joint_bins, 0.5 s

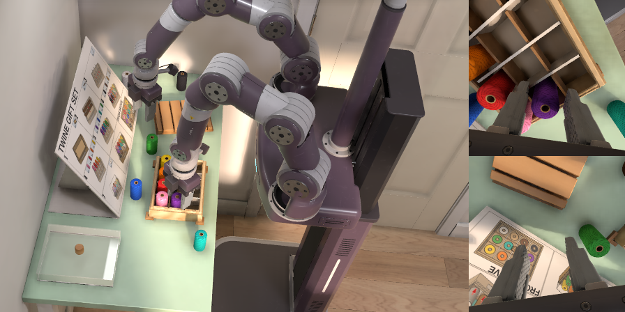R joints -2 35 24 92 0 28 -43, 470 -177 100, 1 0 -100, -71 70 -1, 46. L joints -20 24 37 111 -1 7 66, 340 88 63, 1 0 -100, -71 70 -1, 44. Torso joints 737. Base. Camera 335 1106 1522, -7 -63 -77, -99 -4 13

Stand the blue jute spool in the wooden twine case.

128 128 128 128 128 128 128 123 129 114 116 132 129 151 126 134 128 128 128 128
